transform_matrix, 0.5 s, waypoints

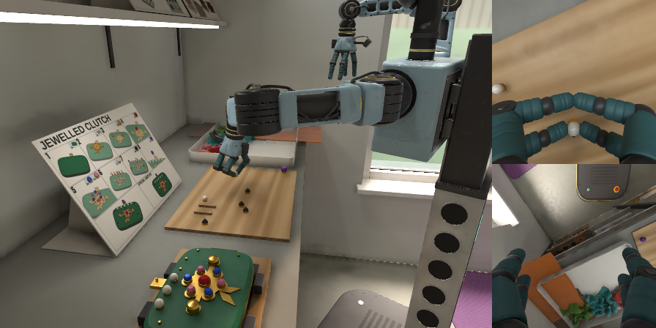R 365 -248 327, 0 0 -100, 0 100 0, 112, tips 19 -66 131, 19 66 131, -19 66 131, -19 -66 131. L 485 261 53, 15 1 -99, 10 -100 0, 0, tips 19 6 108, 19 -7 108, -19 -13 108, -19 13 109. Base. Camera -167 1001 476, 58 -73 -36, -78 -62 0
right matrix: -1.000 0.000 -0.003 0.365 0.000 1.000 0.002 -0.248 0.003 0.002 -1.000 0.327; gripper: 0.112; thumb: 0.019 -0.066 0.131; index: 0.019 0.066 0.131; middle: -0.019 0.066 0.131; ring: -0.019 -0.066 0.131
left matrix: 0.984 0.099 0.148 0.485 0.098 -0.995 0.014 0.261 0.149 0.001 -0.989 0.053; gripper: 0.000; thumb: 0.019 0.006 0.108; index: 0.019 -0.007 0.108; middle: -0.019 -0.013 0.108; ring: -0.019 0.013 0.109
base: 0.000 0.000 0.000

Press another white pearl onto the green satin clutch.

right matrix: -1.000 0.000 -0.002 0.365 0.000 1.000 0.002 -0.248 0.002 0.002 -1.000 0.327
left matrix: 0.985 -0.107 0.138 0.390 -0.106 -0.994 -0.012 0.447 0.138 -0.003 -0.990 0.085; thumb: 0.019 0.005 0.108; index: 0.019 -0.005 0.107; middle: -0.019 -0.010 0.106; ring: -0.019 0.010 0.107
